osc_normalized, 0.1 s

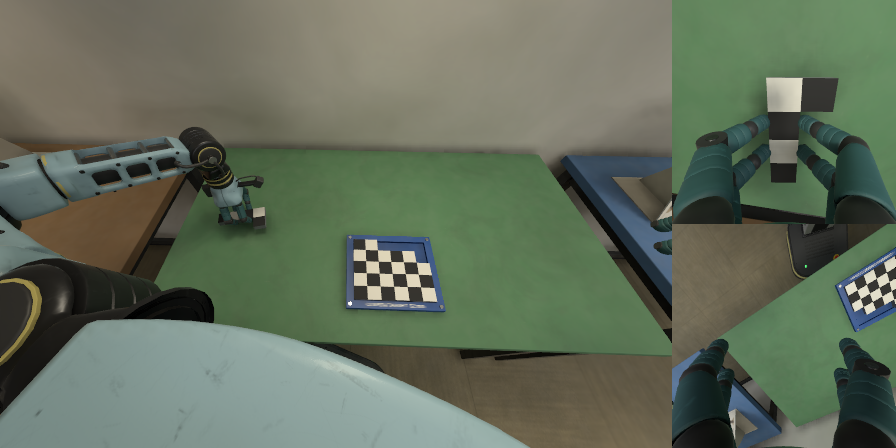R 373 -362 324, 0 0 -100, 22 97 0, 112, tips 19 -66 131, 19 66 131, -19 66 131, -19 -66 131. L 373 406 41, 1 0 -100, -85 -52 -1, 27, tips 19 21 131, 19 -22 130, -19 -21 131, -19 21 131. Base. Head 21 56. Camera 118 26 552, 52 20 -83, 35 -94 0

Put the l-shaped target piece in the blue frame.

[0.000, 0.000, 0.000, 0.000, 0.000, 0.000, -1.00, 0.000, 0.000, 0.000, 0.000, 0.000, 0.000, 0.000, 0.000, 0.000, 0.000, 0.000, 0.000, 0.025, -0.156, 0.030, 0.000, -0.001, -0.015, 0.79, 0.000, 0.000, 0.000, 0.000, 0.000, 0.000, 0.000, 0.000, 0.000, 0.000, 0.000, 0.000, 0.000, 0.000, 0.000, 0.000, 0.000]
